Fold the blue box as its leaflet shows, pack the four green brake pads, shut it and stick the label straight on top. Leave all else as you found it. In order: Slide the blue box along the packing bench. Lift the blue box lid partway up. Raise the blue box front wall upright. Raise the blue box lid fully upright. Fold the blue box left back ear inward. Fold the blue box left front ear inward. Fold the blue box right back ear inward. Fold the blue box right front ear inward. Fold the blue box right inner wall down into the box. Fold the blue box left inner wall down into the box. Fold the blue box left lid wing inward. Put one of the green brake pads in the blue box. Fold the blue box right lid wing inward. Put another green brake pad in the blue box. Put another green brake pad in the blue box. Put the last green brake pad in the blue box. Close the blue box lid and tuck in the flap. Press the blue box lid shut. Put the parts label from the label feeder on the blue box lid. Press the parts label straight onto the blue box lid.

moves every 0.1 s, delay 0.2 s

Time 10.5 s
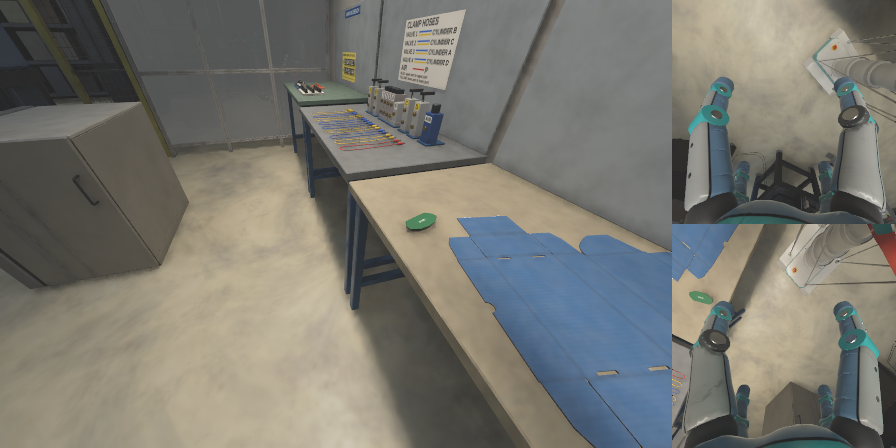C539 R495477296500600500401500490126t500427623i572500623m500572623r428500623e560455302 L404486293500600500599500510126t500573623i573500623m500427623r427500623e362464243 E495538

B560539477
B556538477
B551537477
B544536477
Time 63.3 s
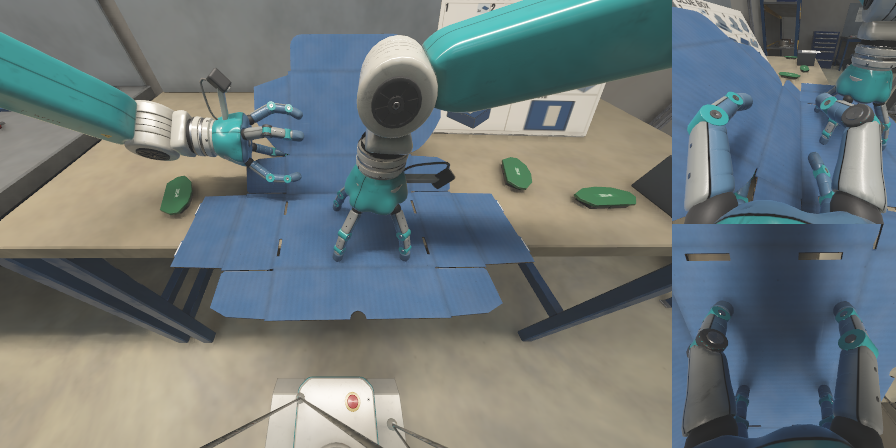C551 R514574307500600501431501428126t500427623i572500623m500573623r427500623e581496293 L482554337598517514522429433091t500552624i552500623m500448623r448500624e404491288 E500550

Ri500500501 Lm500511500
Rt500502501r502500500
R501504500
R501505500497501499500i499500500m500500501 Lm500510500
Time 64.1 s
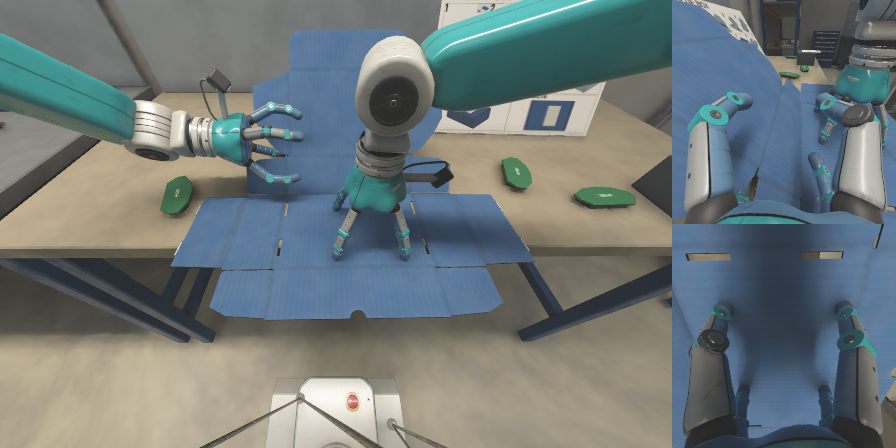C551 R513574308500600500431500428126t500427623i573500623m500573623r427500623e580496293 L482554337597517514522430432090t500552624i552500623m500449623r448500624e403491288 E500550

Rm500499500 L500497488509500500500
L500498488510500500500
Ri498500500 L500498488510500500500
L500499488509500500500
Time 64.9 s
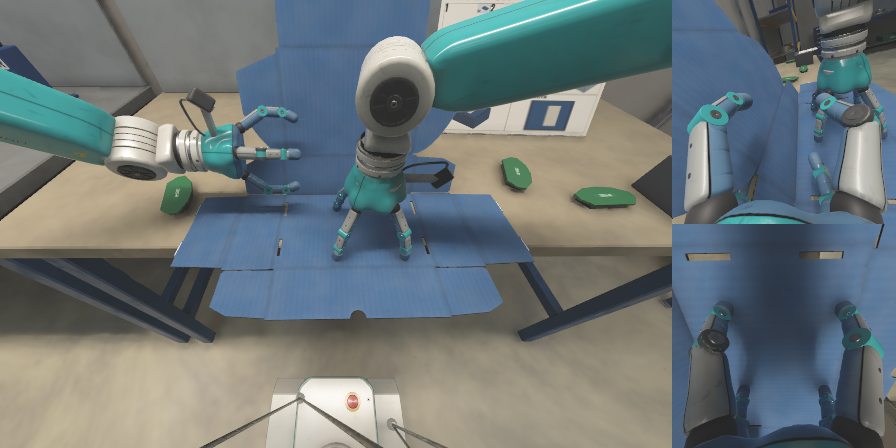C551 R513574308500600500431500428126t500427623i573500622m500573623r427500623e580496293 L482552328597513519523451416089t500552624i552500623m500449623r448500624e394493282 E500550

Rr501500500 L500502488509500500500m500507500
Ri498500502m500498501 L500502488509500500500
L500503488509501500500
L500503488509501501500m500506499
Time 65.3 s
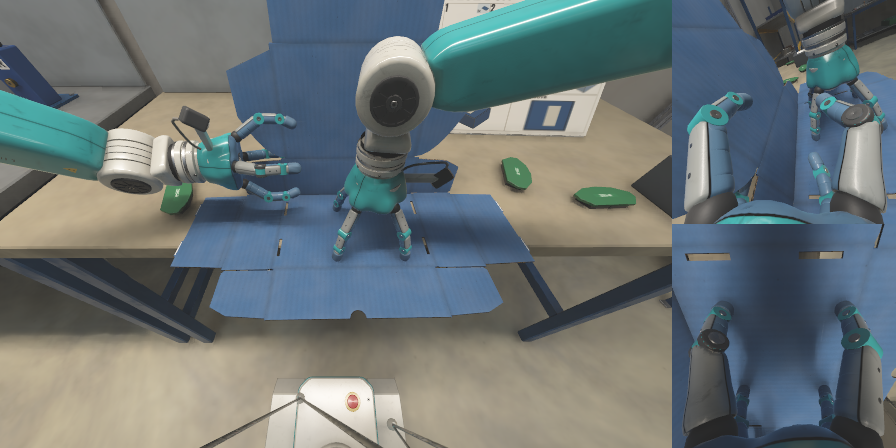C551 R514574308500600500431500428126t500427623i573500622m500573623r427500623e580496293 L482553324597510521523465409089t500552624i552500623m500449623r448500624e391496279 E500550

Rr501500501 L500503488509500501500
L500503488509500500500
Rt500503502 L500504488508500500500m500505500
Ri497500501 L500504489508500500500
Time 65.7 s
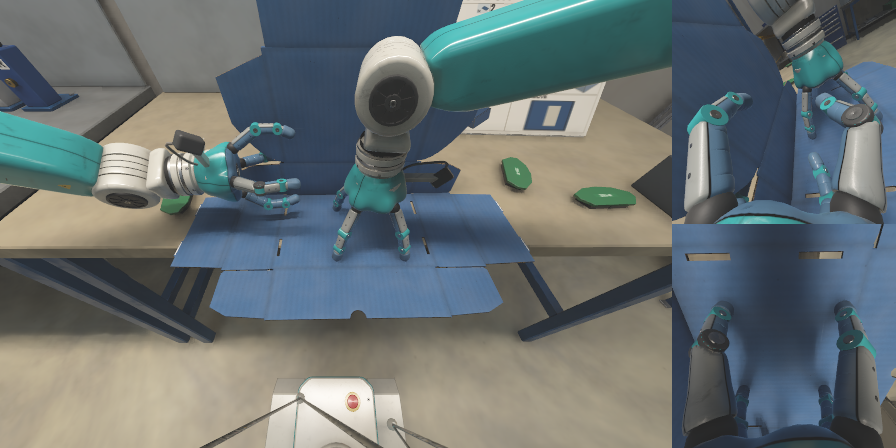C551 R513574308500600500431500428126t500427623i573500623m500573623r427500623e580496293 L482554320597508522523479405089t500552624i552500623m500450623r448500624e389499275 E500550

L500503492506500500500m500505500
Rm500498500 Lm500505500
hold
Ri498500500
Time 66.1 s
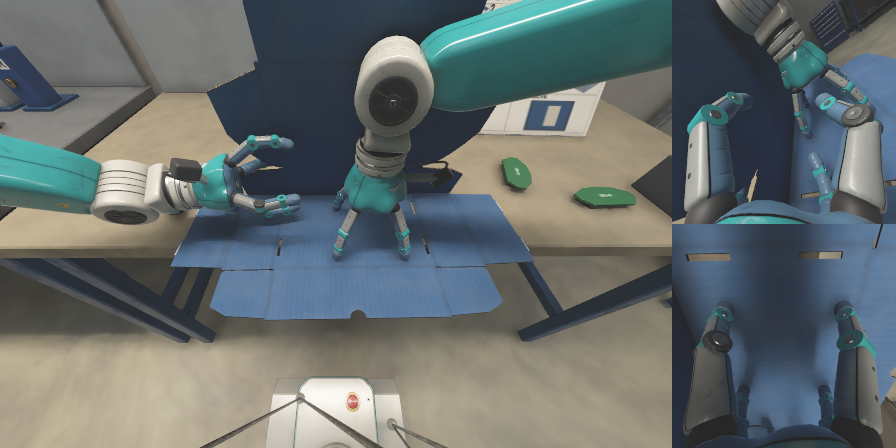C551 R514574308500600500430500428126t500427624i573500624m500573623r427500623e580496293 L482555316597505523523490403089t500552624i552500623m500449623r448500624e388503272 E500550

Rt500503501
Rt500503500
Rm500498501 Lm500504501
L500501496501500501500
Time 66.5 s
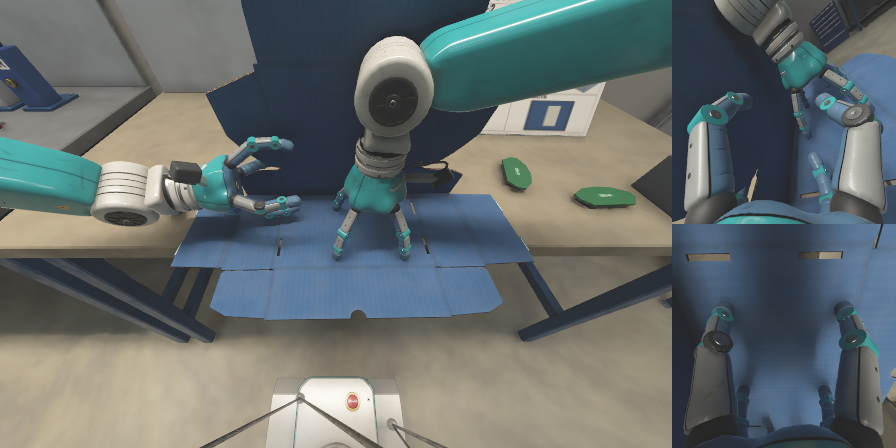C551 R513574308501600500430500428126t500427624i573500623m500573623r427500623e580496293 L482555316597505523523491403089t500552624i552500623m500449623r448500624e388503272 E500550

Rr502500501 L500503493504500501500
L500503493504500500500m500505500
Ri497500502m500498502
L500499502497500500500m500506500
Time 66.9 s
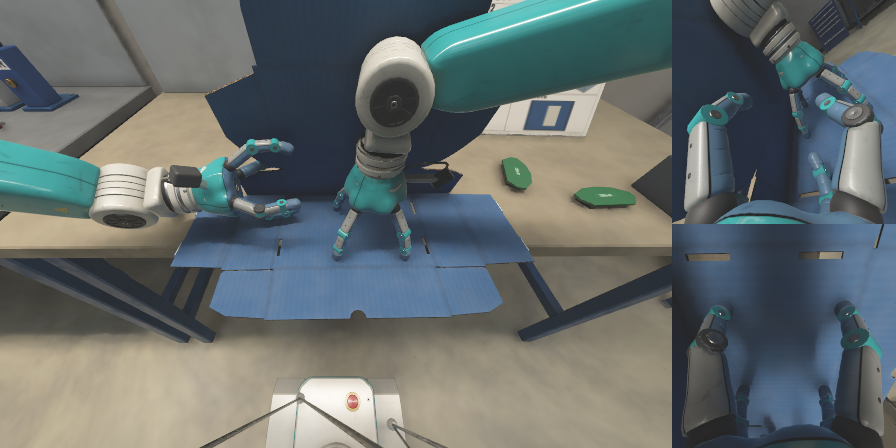C551 R514574308500600500431500428126t500427623i573500623m500573623r427500623e580496293 L482556314597505523523494403091t500552624i552500623m500447623r448500624e387504271 E500550

L500496507492500500500
L500494511490500500500
L499495513490500501500
Rt500503502 L500496514490500500500
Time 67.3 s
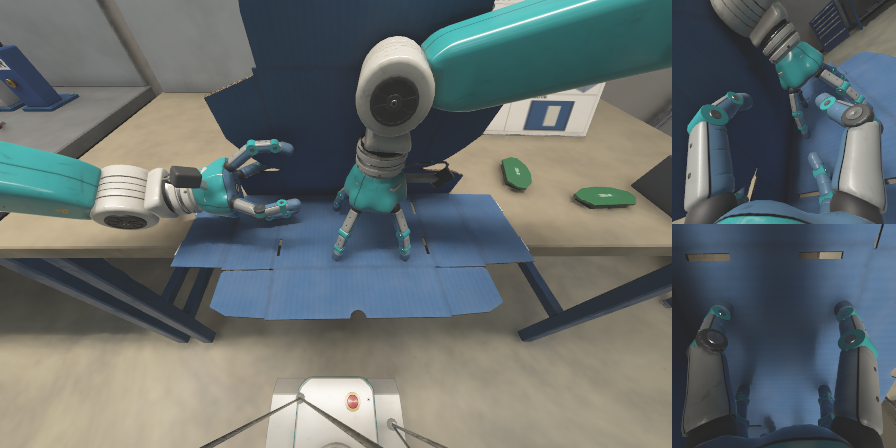C551 R514574308500600500430500428126t500427623i573500623m500573624r427500623e580496293 L482556315597505523523490403090t500552624i552500623m500449623r448500624e387503272 E500550

L500496514491500500500
Ri497500501 L500497512492500500500
Rm500497500 L500498510494500500500
L500499506496500500500m500502500
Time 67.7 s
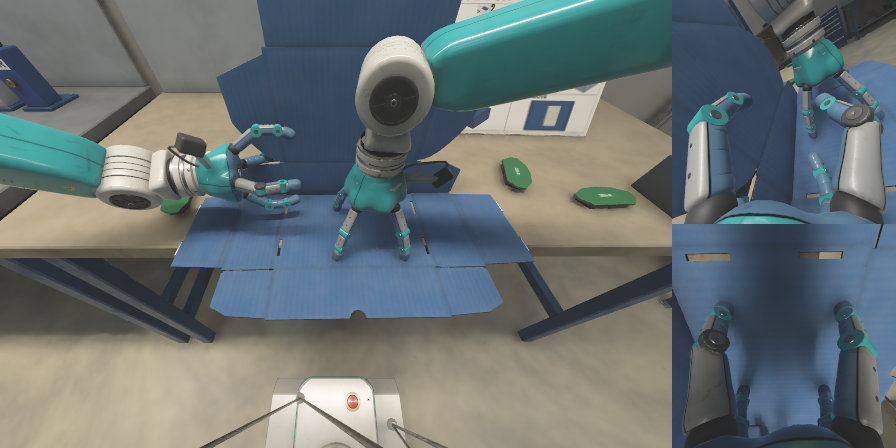C551 R514574308500600500430500428126t500427623i573500623m500573624r427500623e580496293 L482554321597508522523476406088t500552624i552500623m500450623r448500624e390499277 E500550

L500499502m500502499
Rt500503501
Lm500501500
Lm500501500
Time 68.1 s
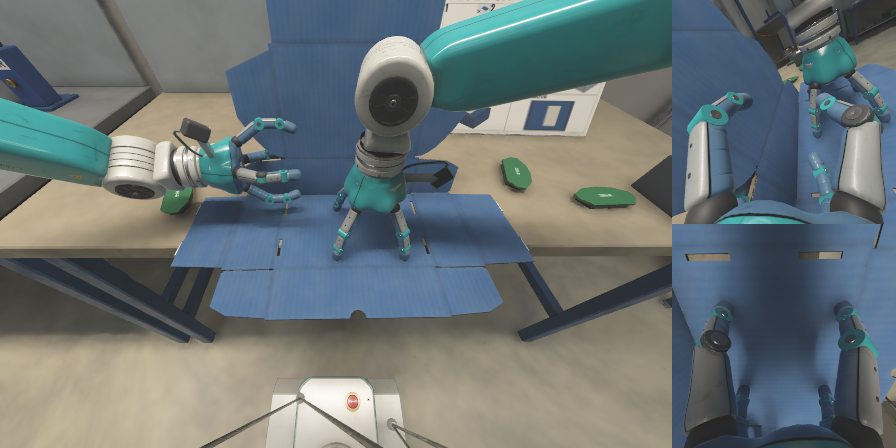C551 R514574308500600500430500428126t500427623i573500623m500573623r427500623e580496293 L482554324597509521523470407089t500552624i552500623m500450623r448500624e392498279 E500550

Ri497500501
Rr502500500
L500498503497500500500m500501500
L500498509492500500500
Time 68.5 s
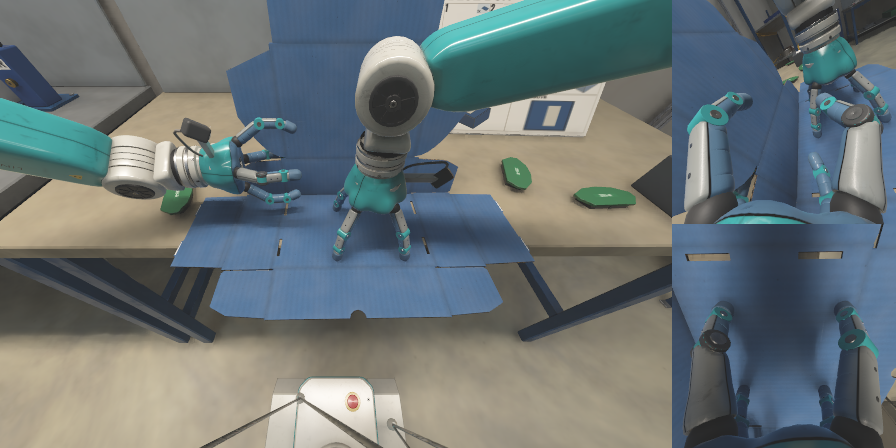C551 R514574308500600500430500428126t500427623i573500623m500573623r427500623e580496293 L482554324597509521523470407090t500552624i552500623m500449623r448500624e392498279 E500550

Rt500503501 L500498512490500500500
L500499512489500500500
L500500512489500500500
Rm500497502r503500502 L500501511490500500500
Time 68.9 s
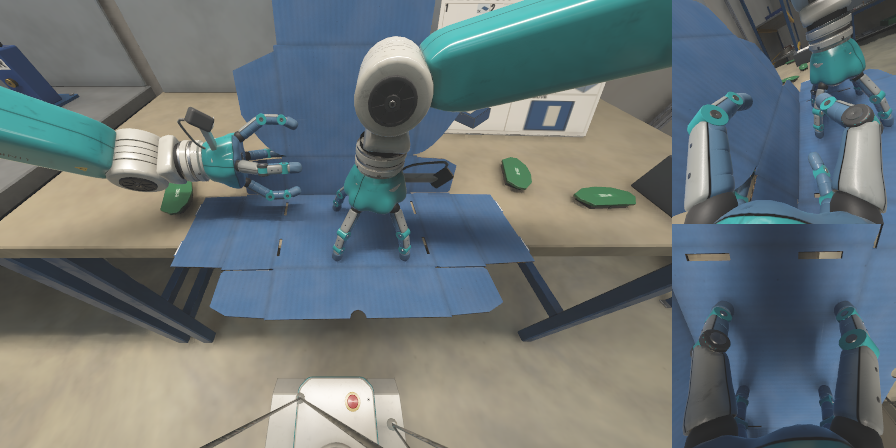C551 R513574308501600500430500428126t500427623i573500623m500573623r427500622e580496293 L482554327597511520523462410090t500552624i552500623m500448623r448500624e394496281 E500550

L500500508493500500500
hold
hold
L500499501499500500500
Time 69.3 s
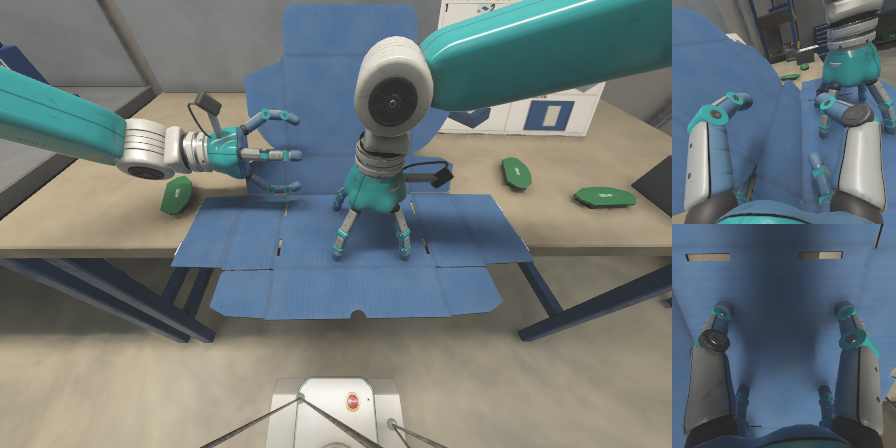C551 R513574308500600500430500428126t500427623i573500623m500573623r427500623e580496293 L482555332597513518522449417090t500552624i552500623m500448623r448500624e398494284 E500550

L498499506495500500500
L496500509490500500500
L487499509489499501500
L477498506491498502500m500501501
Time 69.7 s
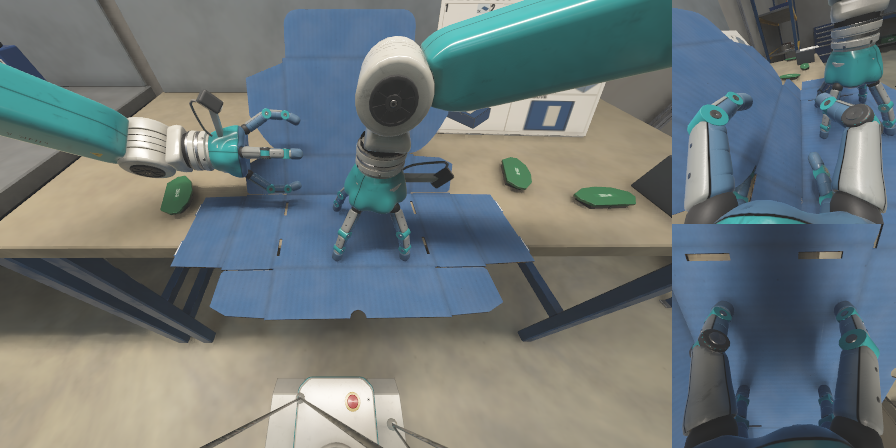C551 R514574308500600500430500428126t500427623i573500623m500573623r427500623e580496293 L481555333597514517522446419090t500552624i552500623m500449623r448500624e399494285 E500550

L472497505492497502500
L470497504492497502500m500500501
L470496504492498503500m500499500
L470496505492498503500
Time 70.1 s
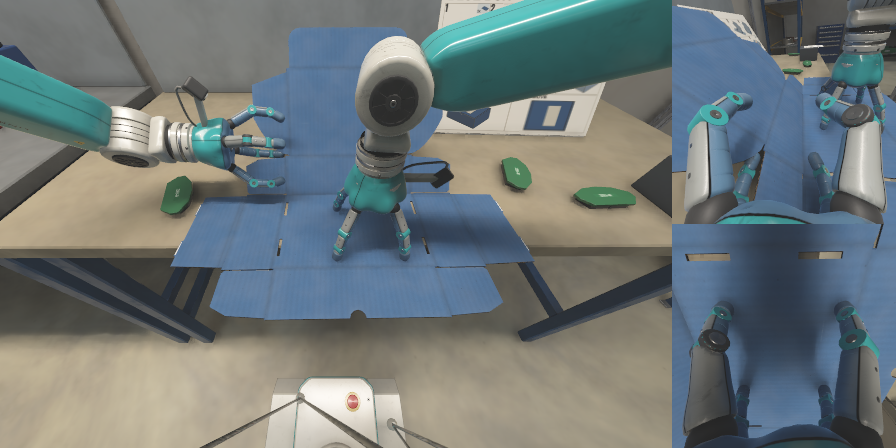C551 R514574308500600500430500428126t500427623i573500623m500573623r427500623e580496293 L473555336597518518525435428089t500552624i552500623m500449624r448500624e397490285 E500550

L471496505492497502500
L472497504493498502500
Rm500497501 L483498503496499502500
hold
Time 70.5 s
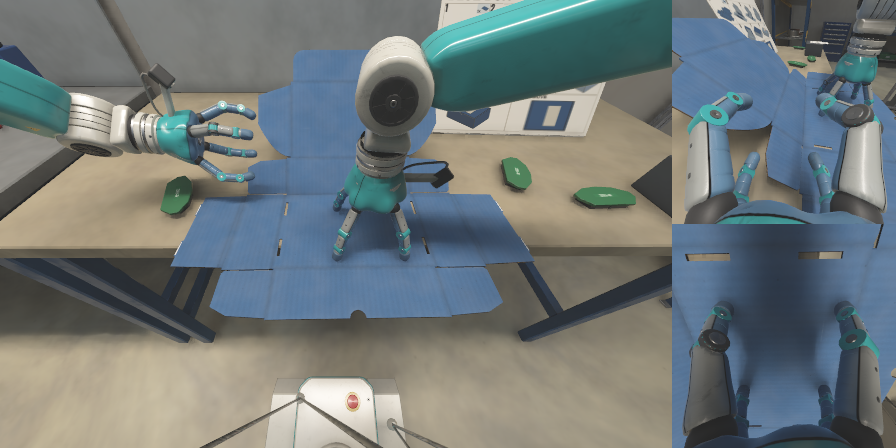C551 R514574308500600500430500428126t500427623i573500623m500573623r427500623e580496293 L459554338595524519531428438090t500552624i552500623m500448624r448500624e392485284 E500550

hold
L500498500
R502505499t500506500i494500500m500494500r506500500 L500498498
R502502500t500513500i487500500m500488500r513500500 L499498490505501503500
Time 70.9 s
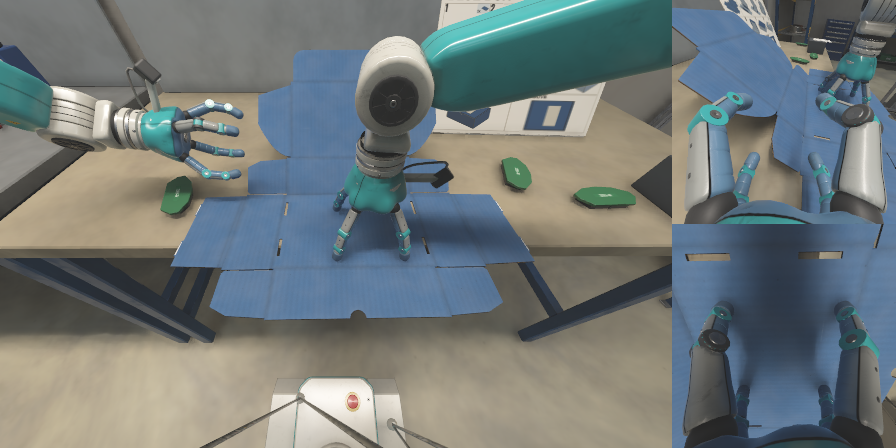C551 R514574308500600500430500428126t500427623i573500623m500573623r427500623e580496293 L455554338595526519532426441090t500552624i552500623m500448624r448500624e391484284 E500550

R502500500m500487500 L498497481511502506500
R502497499t500513501i487500501m500487501r514500501 L497495477513503507500
R501495499500499500500t500509500i487500500m500487500r514500500 L498495476513503508500
R500493500t500507500i488500500m500488500r513500500 L498495476513503508500
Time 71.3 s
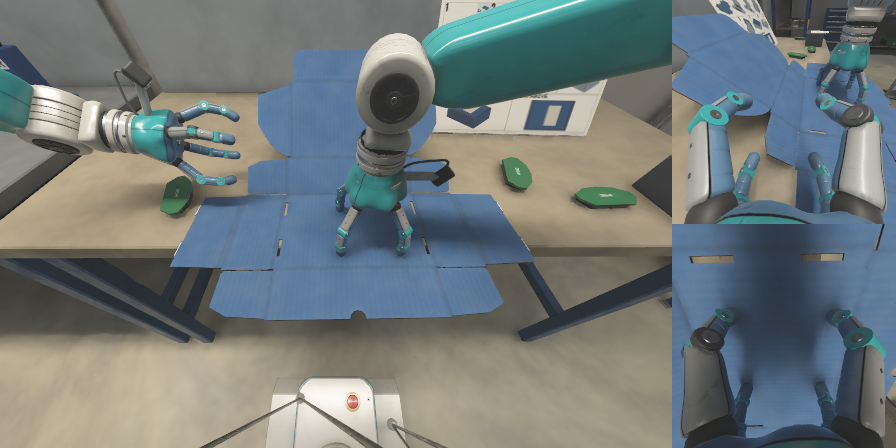C551 R514574308500600500430500428113t500437623i562500623m500563623r436500623e580496293 L454553333593530520535435433090t500552624i552500623m500448624r448500624e387481281 E500550

R500491500t500504500i489500500m500488500r513500500 L498495476513503507500
R500491500501500500500t500505500i488500500m500488500r513500500 L497496475513504507500
R500493501t500506500i490500500m500489500r511500500 L498495475513504508500
R501495503t500508500i495500500m500495500r505500500 L498495476513503508500
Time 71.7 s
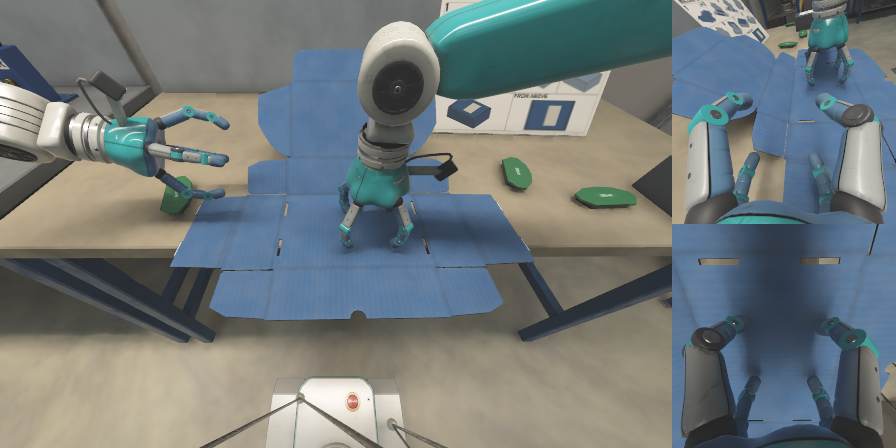C551 R514571308500600500431500428089t500446623i548500623m500548623r452500623e581495293 L453552322590537523539454420090t500552624i552500623m500448624r448500624e378476275 E500550

R501497505t500509500i497500500m500496500r503500500 L498495476513503507500
R501498506t500509500i498500500m500498500e498495502 L497496475513503507500
R500498506t500504500i489500499m500489499r511500499 L497495476513503507500
R501498506t500514497i475500493m500475493r525500493 L498495476513503507500e485502478
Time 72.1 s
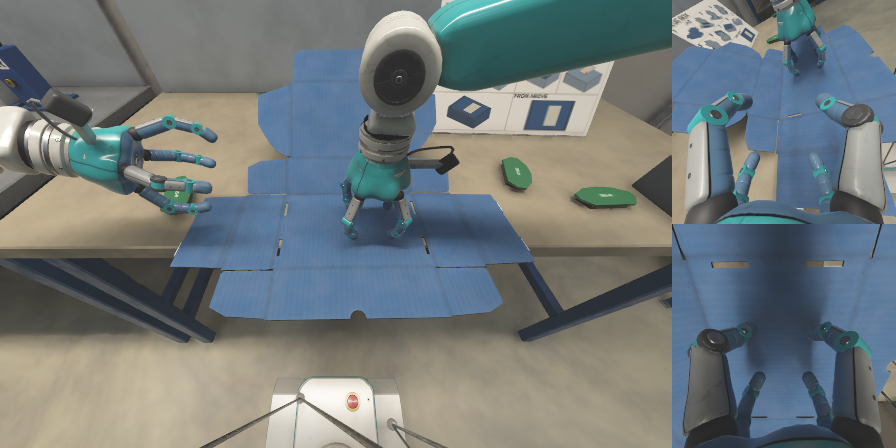C551 R514570310500600500431501428071t500456623i541500623m500540623r459500623e581494293 L452551312587543526539476411090t500552624i552500623m500448624r448500624e371474267 E500550

R501498506t500504499i496500499m500496499r504500499 L500497476513502507500
R501498506t500499501i509500502m500509502r491500502 L506500475509500506500
R500498506i514500503 L513503473504499504500
R500498506 L518504473500497503500
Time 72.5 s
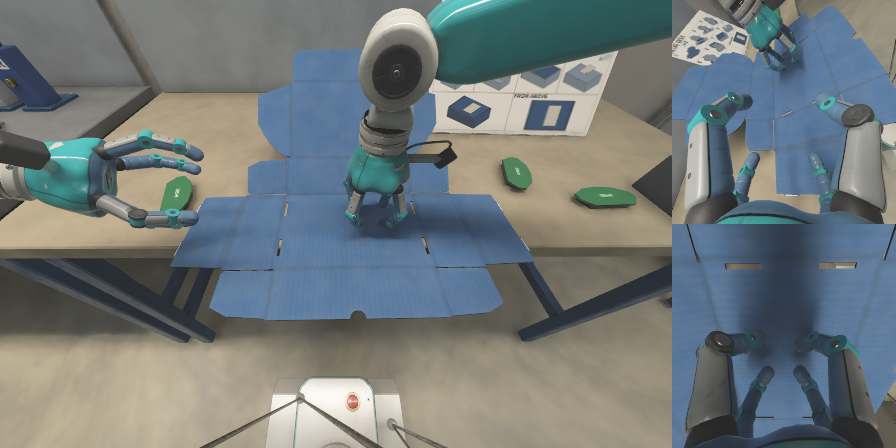C551 R515570313500600500431501428049t500465622i527500621m500527621r473500620e580492294 L452550302582547532538497407090t500552624i552500623m500448624r448500624e363476257 E500550

R500498507m500504500 L521505472499496503500
R500498506 L522505471499496503500
R500498505i501500500 L522505473499496503500e509551460
R501498506 L523506473499495502500
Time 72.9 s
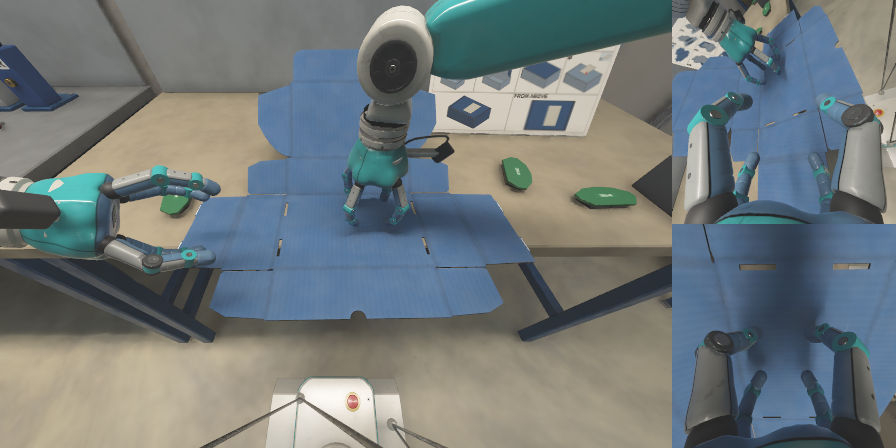C551 R515570316500600500431501428065t500461623i538500623m500539623r462500623e579492294 L461553290578551536542500409090t500552624i552500623m500448624r448500624e361491242 E500550

R501498506 L522506473499495502500e521549455
R501497506 L522505473499495503500e527546453
R500498506 L521506474499495503500e532542453
R500499505 L519512479499496502500e533534457
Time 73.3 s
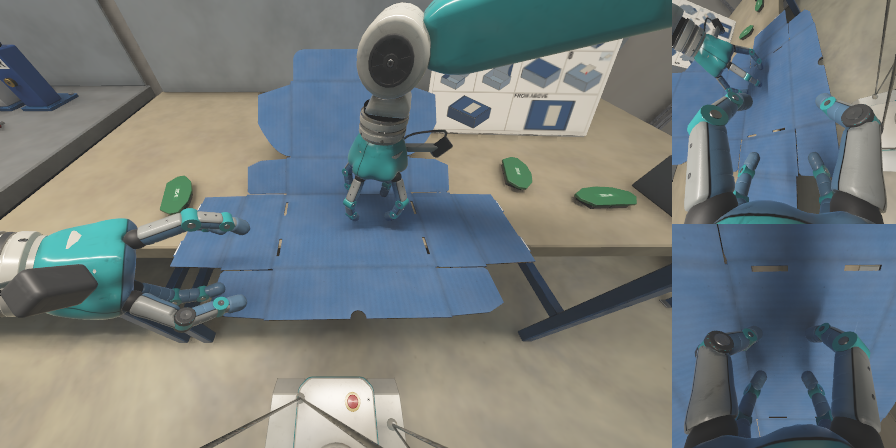C551 R515570319500600500431501428065t500461623i539500623m500539623r461500623e579492294 L470556279574555540548500412090t500552624i552500623m500448624r448500624e367513224 E500550

R500500504 L516519484499498501500e531526462
R500502503 L513525489e528519469
R500505501 L511527494e526516476
R500506499 L516519504e528517490
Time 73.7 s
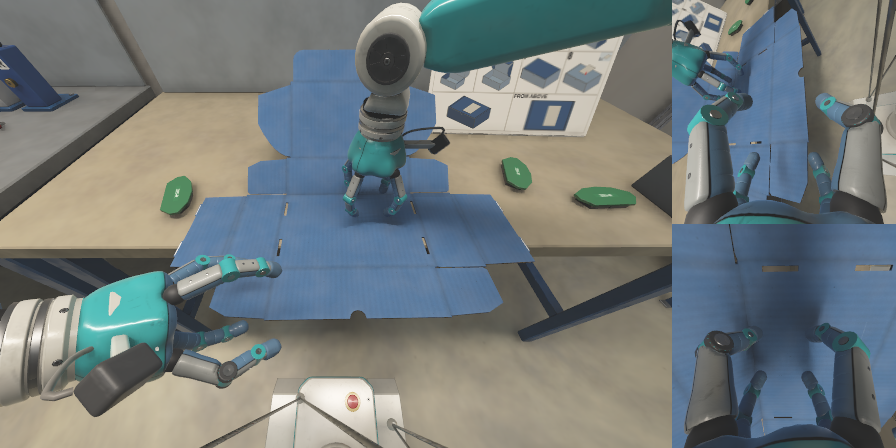C551 R515570321500600501431501428065t500461623i539500623m500539623r461500623e578492294 L478563270570557543552500415090t500552624i552500623m500448624r448500624e381528206 E500550

R500505499 L522508514
R500505500 L525501520
R500505500 L523499520
L515498512
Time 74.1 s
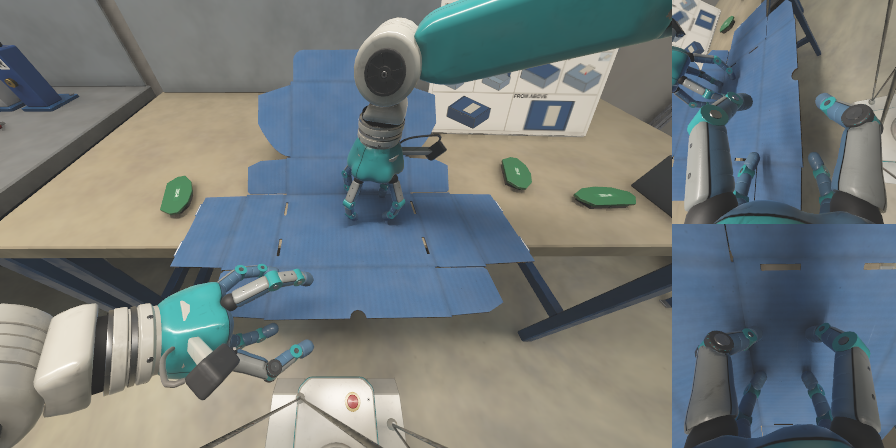C551 R515573321500600501431501428065t500461623i539500623m500539623r461500623e577494294 L486571274570557543552500414090t500552624i552500623m500448624r448500624e394536202 E500550

Rr499500500 L505498504
Lr501500500
Lr502500500
hold
Ri500500501m500500501
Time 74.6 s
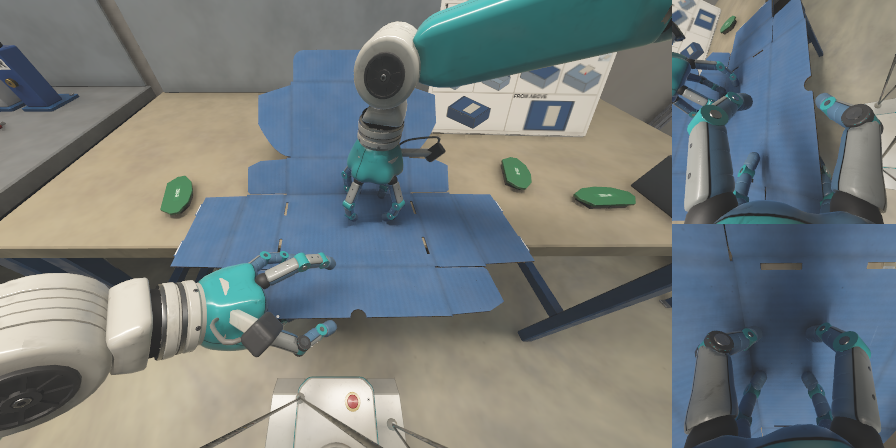C551 R515574322500600500431500428065t500461623i539500623m500539623r462500623e577494294 L491571278570557543552500415090t500552624i552500623m500448624r447500623e400540207 E500550

Rr498500501 Lr502500500
L501493501r503500500
L502488501501499500500
L501487500
L501487500500500500500
R501503499r498500500 L500488500
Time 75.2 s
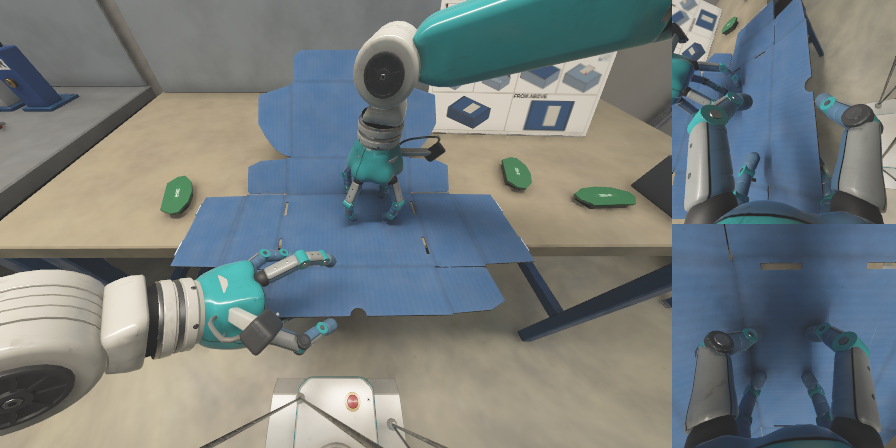C551 R515573322500600500431500428065t500461623i539500623m500539623r461500623e577494294 L491569278570557543553500415090t500552624i552500623m500448624r448500623e401540207 E500550

L500487501
Rr499500500 L500486502r503500501
Rr501500500 L500485503
L500485504
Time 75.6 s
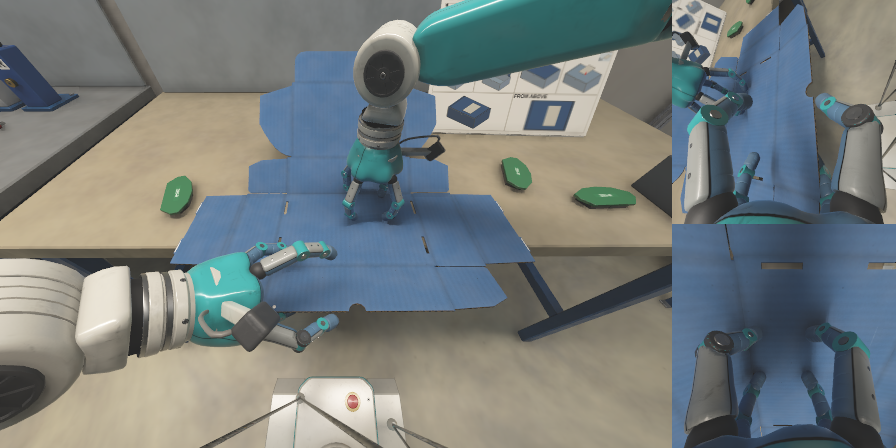C551 R515573322500600500431500428065t500461623i539500623m500539623r460500623e576494294 L492565278570557543553500415090t500552624i552500623m500448624r447500623e401540207 E500550

Rm500501501 L501485505r505500501
L501485507
L500485509r506500501
L500485511r507500501
